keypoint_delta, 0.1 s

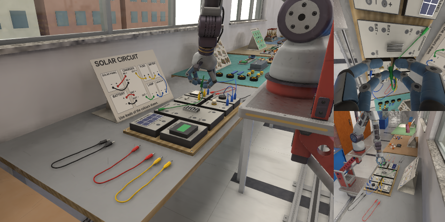R 143 277 984, -2 94 33, -88 -17 44, 22, tips 18 -20 130, 18 18 128, -18 15 146, -18 -7 144. Base. Camera 451, 0 37 93, 100 1 0

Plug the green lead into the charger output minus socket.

R506526497520495504521499507t500499500i500499500m500487495r500511495
